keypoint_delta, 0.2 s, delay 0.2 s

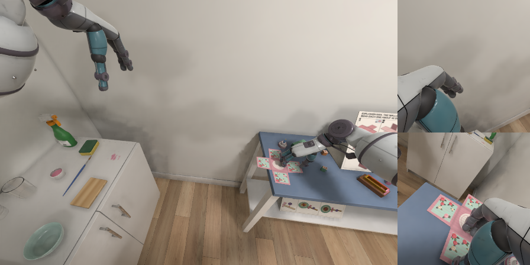R 503 640 435, 12 99 -1, -97 12 21, 60, tips 24 31 155, 30 112 154, 6 111 154. L -246 172 436, 0 100 0, -9 0 -100, 119, tips 21 14 152, 30 -130 154, 6 -130 154. Base. Camera 667, 0 69 73, 100 0 0

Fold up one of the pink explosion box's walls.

R462501508539471490577500482t501507499i500498500m500500500 L500500501 B500500500
